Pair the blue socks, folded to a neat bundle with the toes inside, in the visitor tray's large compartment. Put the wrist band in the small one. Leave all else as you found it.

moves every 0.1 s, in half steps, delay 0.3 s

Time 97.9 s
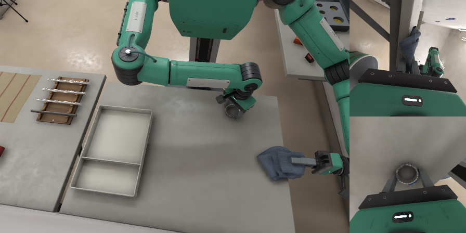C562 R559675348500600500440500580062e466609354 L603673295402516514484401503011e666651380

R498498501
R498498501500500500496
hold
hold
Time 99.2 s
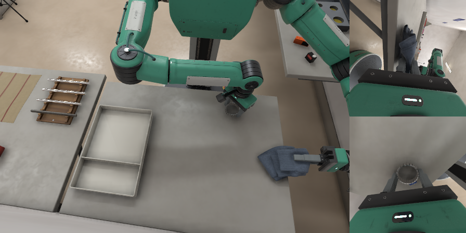C562 R558672348500600501439499579058e466607354 L601664295405529514472404504011e670645380

R476472504500496500500 L477450506497500482500
R470472504 L473450507497500482500
R466470505500494500500 L469452508497500480500
R460470507500494500500 L467456509497500480500
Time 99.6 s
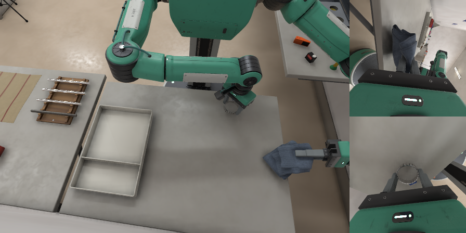C562 R556667348500600501437500578058e463605354 L598654296410541513459409506011e673638379

R456470506500494500500 L465458508497500480500
R448470506 L465460508497500482500
R440470508500496500500 L463462508497500482500
R434470510500494500500 L463466508497500482500
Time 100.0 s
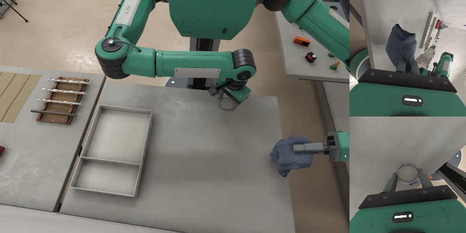C562 R549661349500600501434500575058e456602355 L592644297416553512447415508011e673632376

R430470511500494500500 L463470508498500484500
R424472511500494500500 L465474508498500486500
R418474510501494502500 L467480509498500486500e483480476
R410474510501494502500 L471482508
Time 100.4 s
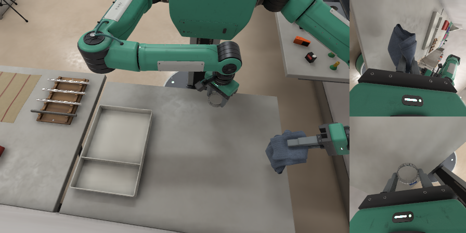C562 R539656350500600500432500573058e444598358 L585638298423562511438422509011e670628371

R406474511500494500500 L475486507
R400474513500494500500 L475490507
R396476514501494502500 L473488507499500498500
R394480513501494502500e411494568 L469488508
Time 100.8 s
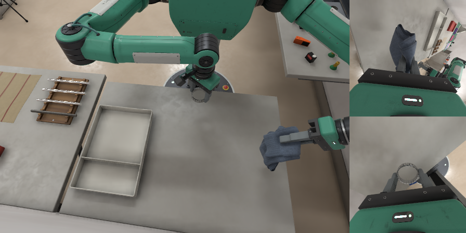C562 R520650352500600500428500570058e428596365 L578633300429570510431429510011e667624366

R394484513500494500500e415496575 L465488510
R390486514500494500500e417502583 L460488511
R388490516500494500500e421508590 L457488510
R388490514501494502500e426508593 L453486509499500498500
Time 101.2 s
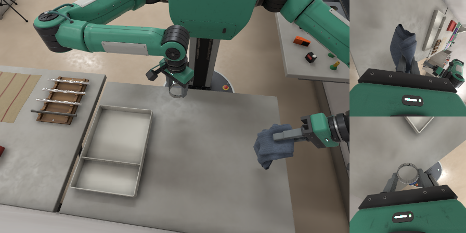C562 R499645354500600500425500566058e409595378 L572631301430571510430429510011e665624364

R390492514501496502500e436510592 L449488512
R392492513500496500500e442508597 L445488513499500498500
R394496515500494500500 L444490515
R398496514 L440488515
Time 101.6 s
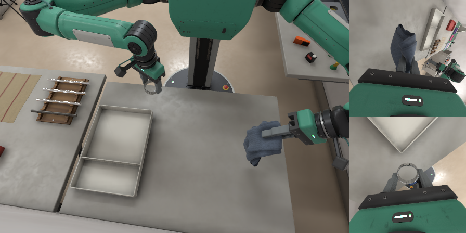C562 R476643357501600500422500563058e392596397 L563629302430571510430429510011e661624360

R401498511501496502500 L436486516
R405500510501496502500 L431490515499500498500
R410500510501496502500 L430492515
R416500511500496500500 L426490516
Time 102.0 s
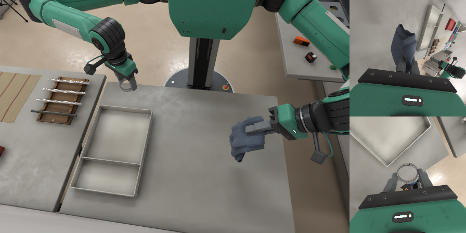C562 R453642360501600500420501560058e381598418 L551627305431571510429430510011e655623356

R422502509500496500500 L422490517499500498500e448488469
R428502509498496501500e493500550 L420492518
R436502507 L420492518
R444500507499498502500 L418492518
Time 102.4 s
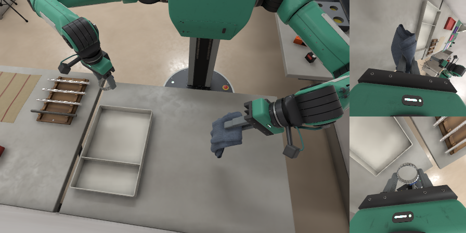C562 R434643362501600500418500558058e376600434 L536625308431572510429431510011e645623350

R452502507501498502500 L418494518499498498500
R462500506 L416494519
R472500506500498500500 L416496519
R487500504 L417498521499500498500
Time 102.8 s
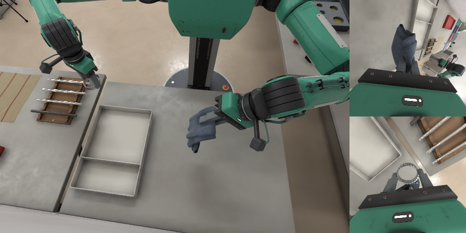C562 R420644363501600500417501556058e375601444 L518624311432573510428431511011e633620344

L418498520
L418498520
L420500520e431488490
L422500519e431486492
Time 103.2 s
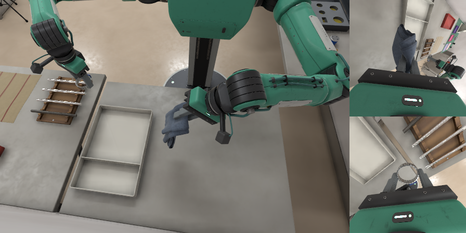C562 R413644364501600500416501555058e374601448 L500623315433574510427432510011e618619339

L424500517498500499500
L426502516
L428502518499500498500
L432504517
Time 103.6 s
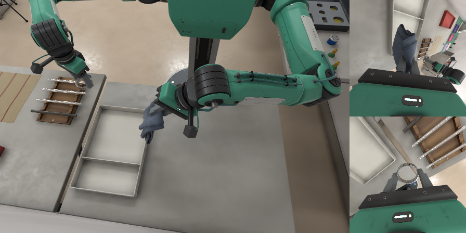C562 R413644364500600500416500555058e374602448 L483623319433574510427433510011e603616337

L436504516
L440506515
L444506513e442490508
L445506513499500498500
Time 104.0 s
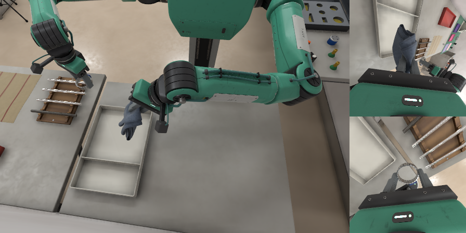C562 R413644364500600500416500555058e374602448 L468624322434575510426433511011e589614337

L451508511
L455508510
L461508509
L463508510
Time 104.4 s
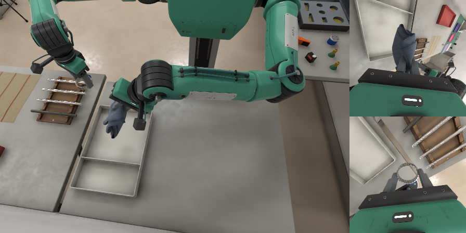C562 R413644364500600500416500555058e374602448 L454626325435575510426434511011e577613339

L467508509498498499500
L471508508
L475508507499500498500
L479508506
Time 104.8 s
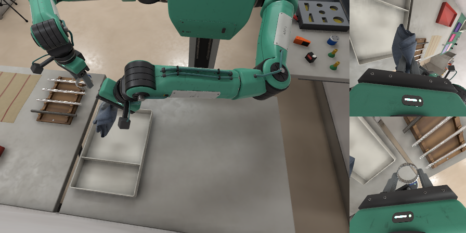C562 R413644364500600500416500555058e374602448 L444629326435575510426434511011e568613341

L483508505
L487508504
L488506503
hold
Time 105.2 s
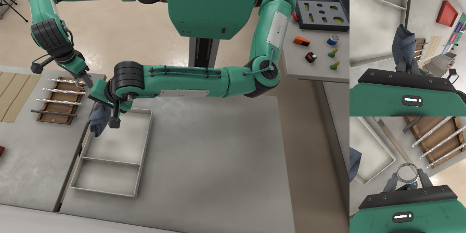C562 R413644364500600500416500555058e374602448 L438631328436576509425435511011e562613343

hold
L502498501
hold
L502498501499500498500
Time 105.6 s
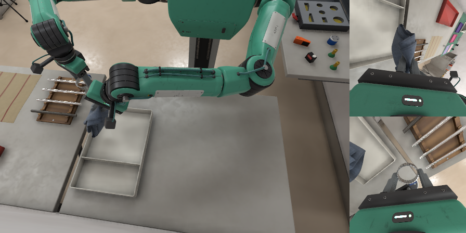C562 R413644364500600500416500555058e374602448 L435633328436576509425435511011e559613344

hold
hold
R506496500
hold
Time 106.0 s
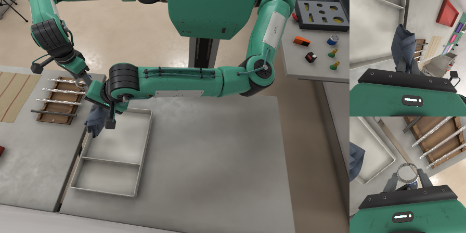C562 R413644364500600500416500555058e374602448 L435633328436576509425435511011e559613344

hold
hold
hold
L497504505
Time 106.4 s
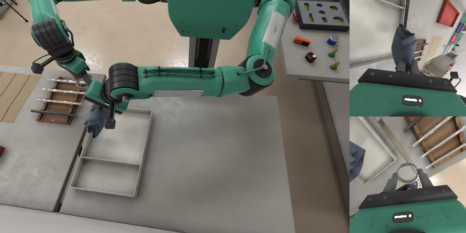C562 R414644364500600500416500555058e374601448 L435633328436576509424435511011e559613344

L493514504
L487524506e486506508
L483528505
L483530505
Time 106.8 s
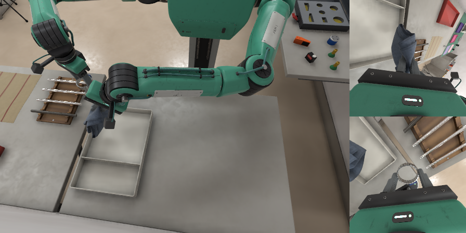C562 R414644364500600500416500555058e374601448 L435633328436576509424435511011e558613344

L487532504
L493532504
L501528502
L511526501501500502500
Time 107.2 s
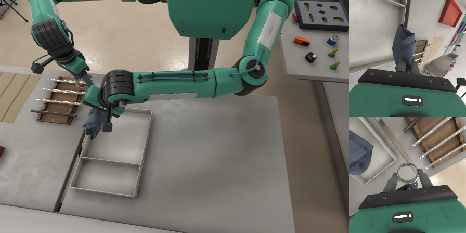C562 R414644364500600500416500555058e374602448 L431640329436576509424435511011e555615346

L521522500502500506500
L527520499502500506500
L527520499500500506500
L525520499
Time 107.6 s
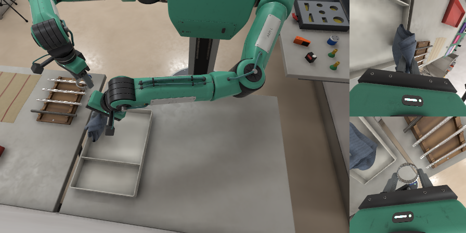C562 R414644364501600500416500555058e374602447 L431646329435576509425434511011e555619347

L527520499501500504500
L524518497502500506500e528520494
L524520497502500506500
L522520498501500504500
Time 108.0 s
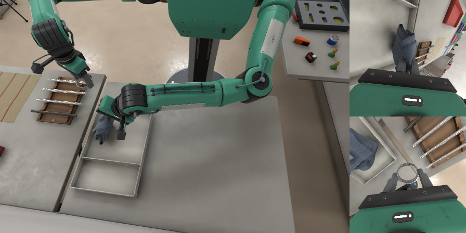C562 R414644364500600500416500555058e374602448 L436651328432573510428431511011e562625345

L520518499501500504500
L521518500502500506500
L523518500500500506500
L521520500499500504500
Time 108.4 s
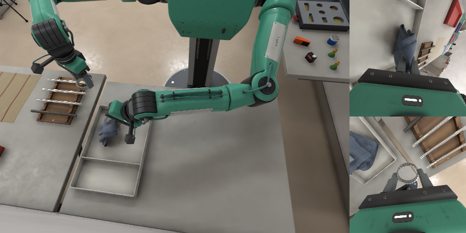C562 R414644364500600500416500555058e374602448 L440656327429570510431429510011e569630344

L521520500501500504500
L518518499501500504500
L518518499501500504500
L516516500501500504500
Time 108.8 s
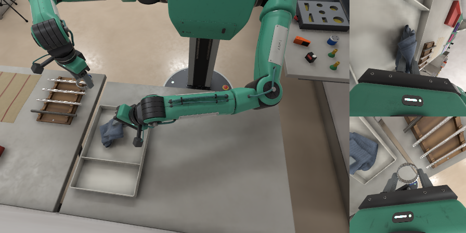C562 R414644364500600500416500555058e374602448 L445660327427567510433426510011e574635344

L516516500501500504500
L515516500499500504500
L515516500499500504500
L515514500501500504500
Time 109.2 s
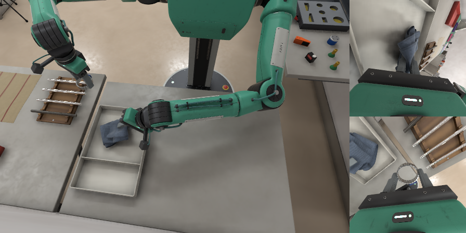C562 R414644364500600500416500555058e374602448 L448664326425565511436424509011e578639344

L515514500501500504500
L513512501501500504500
L511512501
L506506500
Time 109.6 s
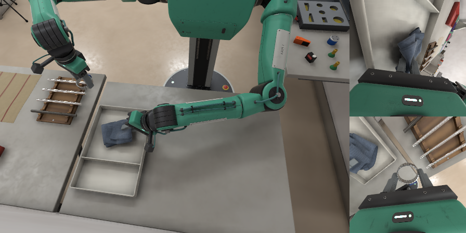C562 R414644364500600500416500555058e374602448 L450668326423562511438422509011e582643345

hold
L502498501
hold
hold
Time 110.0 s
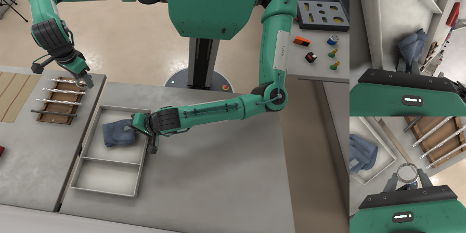C562 R414644364500600500416500555058e374602448 L452670326422561511439421508011e584646346

hold
L504498501
hold
L504498501
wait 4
L499494502498500501514
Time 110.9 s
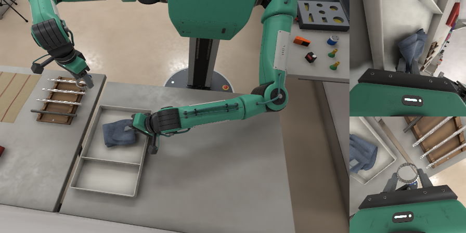C562 R414644364500600500416500555058e374602448 L452670326422561511439421508011e584646346

L497490503498500501525
L495486504e491488498
L494492502500500500506e491488498
L499488502499500498500
L507492502500500492500
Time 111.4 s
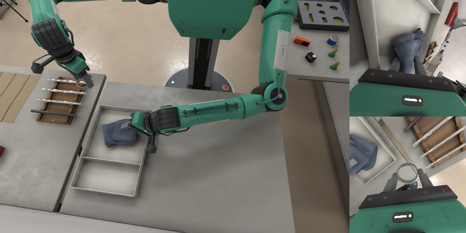C562 R414644364500600500416500555058e374602448 L452669326422561511440421509036e584645346

L520492499497500482500
L531494498496500476500
L538492496494500472500
L541488497496500472500
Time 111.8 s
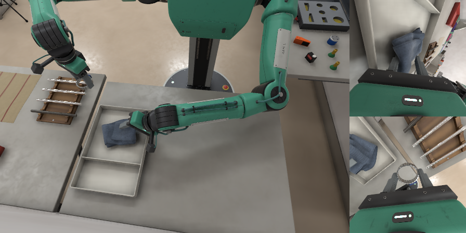C562 R414644364500600500416500555058e374601448 L452668326424564511436423509042e583642345

L538480496497500476500
L536472496499500480500
L533464499498500484500
L529454500497500488500
